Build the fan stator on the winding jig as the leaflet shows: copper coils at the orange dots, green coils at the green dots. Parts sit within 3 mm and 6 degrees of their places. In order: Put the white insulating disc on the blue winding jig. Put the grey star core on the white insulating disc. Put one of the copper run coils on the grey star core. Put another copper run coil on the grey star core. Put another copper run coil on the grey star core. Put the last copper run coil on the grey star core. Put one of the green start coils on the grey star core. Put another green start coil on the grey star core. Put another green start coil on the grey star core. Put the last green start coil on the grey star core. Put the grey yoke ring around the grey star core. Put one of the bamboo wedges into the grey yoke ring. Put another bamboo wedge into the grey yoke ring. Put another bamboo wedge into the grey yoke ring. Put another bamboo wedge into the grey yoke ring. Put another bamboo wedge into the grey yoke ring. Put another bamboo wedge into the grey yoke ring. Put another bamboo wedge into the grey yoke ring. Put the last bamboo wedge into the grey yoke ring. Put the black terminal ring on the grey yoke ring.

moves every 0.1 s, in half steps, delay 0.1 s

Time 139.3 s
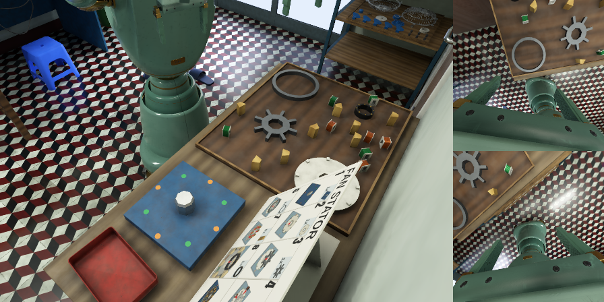C549 R474607448500600500412500452110e404558431 L559601478500600500412500452110e575568545

hold
R496504500
R490512497500502500500
R482524493500504500500 L498498502
R476534491500506500500
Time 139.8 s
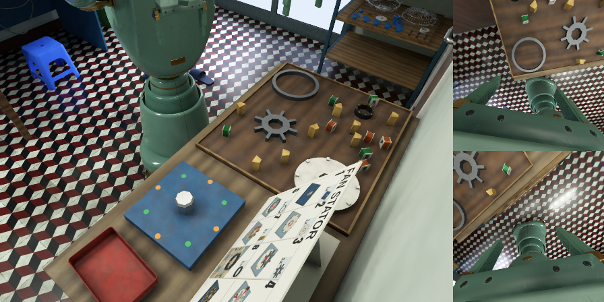C549 R473609447500600500412500453110e403559431 L559601478500600500412500452110e575569545

R469548488500508500500
R461560484500510500500
R453570483500510500500
R447578485500512500500
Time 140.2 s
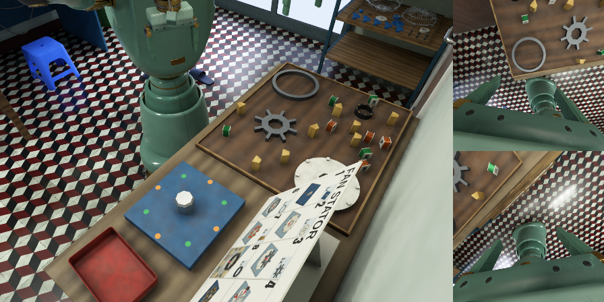C549 R465623443500600500409500459110e394568427 L559601478500600500412500452110e575568545

R443582487500512500500
R441584485500512500500
R443582481500514500500
R447580479500514500500
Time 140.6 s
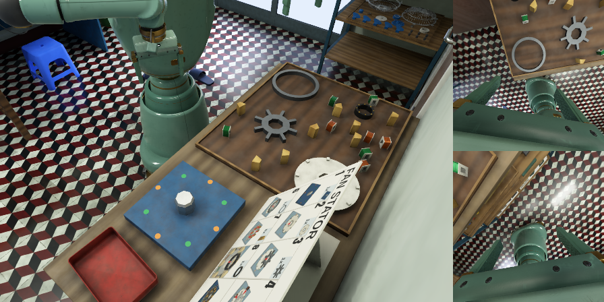C549 R454638440500600500406500467110e385576425 L559600478500600500412500452110e575568545

R445580483500512500500
R438582491498512502500
R434582494498514502500
R432580496500512500500
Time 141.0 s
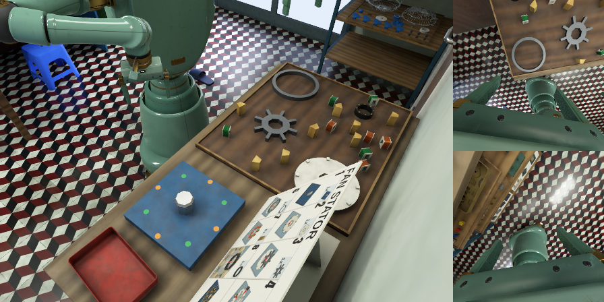C549 R442656437500600499403500476110e373586425 L559600478500600500412500452110e575568545

R430578502500512500500
R429580510500512500500
R431578514500512500500
R431572518498512500500
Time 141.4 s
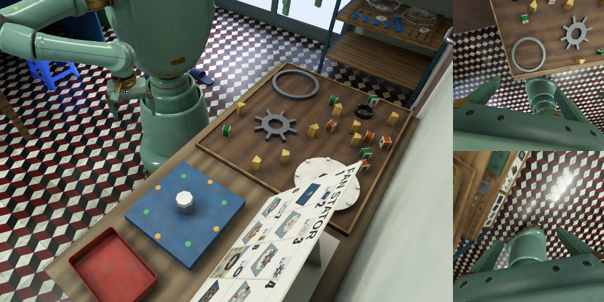C549 R425675438500600500401500486110e357597432 L559600478500600500412500452110e575568545

R429568522498510500500
R430564528500510500500
R430564532500510500500
R432564536500508500500
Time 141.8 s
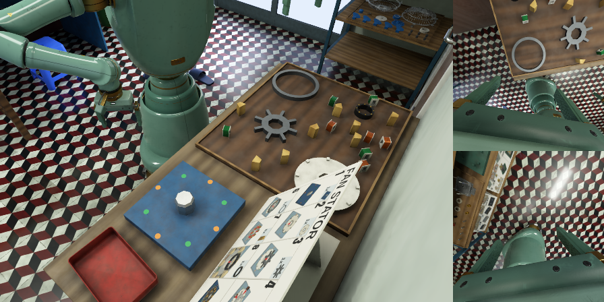C549 R411690443500600499400500494110e345603441 L559600478500600500412500452110e575568545

R436560536500508500500
R442554535500508500500
R448546531500506500500
R455540525500504500500
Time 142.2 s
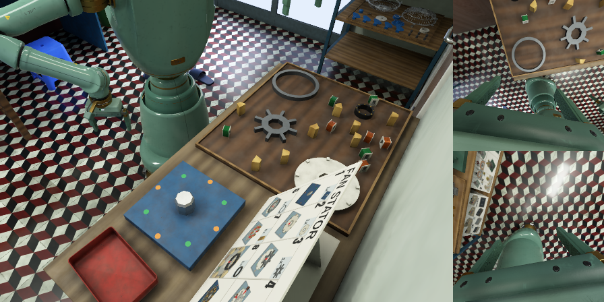C549 R399701450500600500400500498110e339605447 L559600478500600500412500452110e575568545

R463534520500504502500
R471528514500504502500e489508515
R479522509500504500500
R484516507
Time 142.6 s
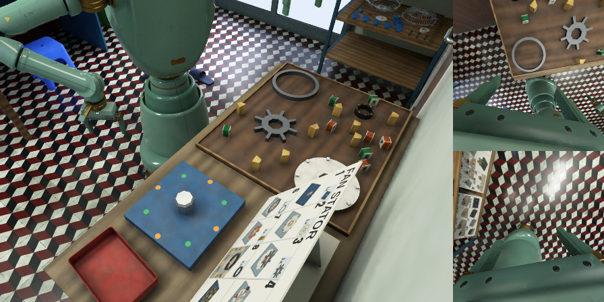C549 R391708454500600500400500502110e335607452 L559600478500600500412500452110e575568545

R492508504 L500500500
hold
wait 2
R500500500
B501499500
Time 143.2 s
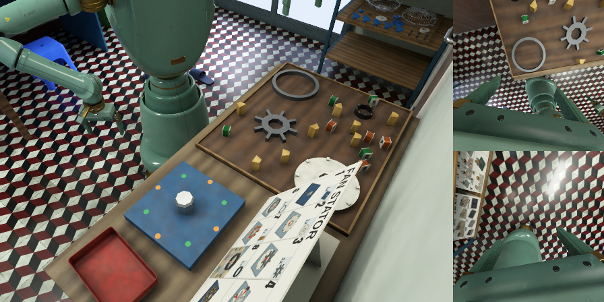C549 R390709454500600500400500502110e335607452 L559600478500600500412500452110e575568545

B504498500
B506496500
B508495500
B510494500
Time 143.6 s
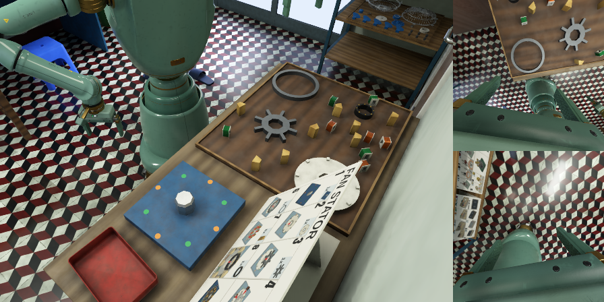C549 R390710451500600500400500502110e335607449 L559601475500600500412500452110e575568542

B513492500
B515490500
B517489500
B519488500
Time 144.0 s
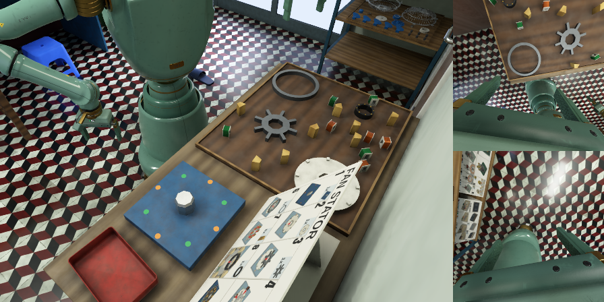C549 R390709444500600500400500502110e334607442 L558600468500600500412500452110e574568535

B521487500
B523486500
B525485500
B526484501
